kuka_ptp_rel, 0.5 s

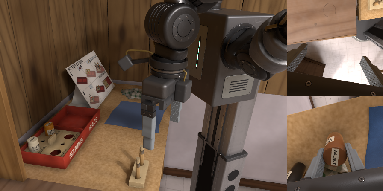R joints 81 137 -144 112 -30 -12 -93, -83 -577 70, 0 0 -100, 53 85 0, 41. L joints 142 47 -122 138 -71 28 -58, 370 310 418, 0 0 -100, -81 -59 0, 110. Torso joints 915. Base. Camera 572 669 683, -36 -83 -42, -92 38 3

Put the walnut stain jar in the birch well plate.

R: PTP_REL {A1 -9.64, A2 2.99, A3 9.73, A4 6.70, A5 -2.47, A6 2.37, A7 2.71}
R: GRIP(1.4)
L: PTP_REL {A1 0.18, A2 0.22, A3 -0.07, A4 -0.15, A5 -0.18, A6 0.18, A7 -0.39}
SET_torso({t1 -1.3})
